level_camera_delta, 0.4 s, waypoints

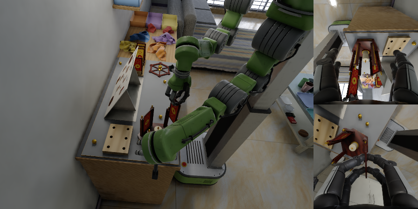R 131 544 530, 1 100 1, 90 -1 44, 0, tips 19 -6 145, 18 7 146, -18 7 145, -18 -6 145. L 49 610 314, 4 91 42, -99 0 11, 126, tips 18 74 147, 18 -74 147, -18 -74 147, -18 74 147. Base. Camera 1645, 6 74 67, 100 -8 0

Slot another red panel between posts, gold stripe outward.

R500510500499500501500t500529480i500458466m500459467r500541467 L500500500t500501500i500500500m500500500r500500500 B500501500
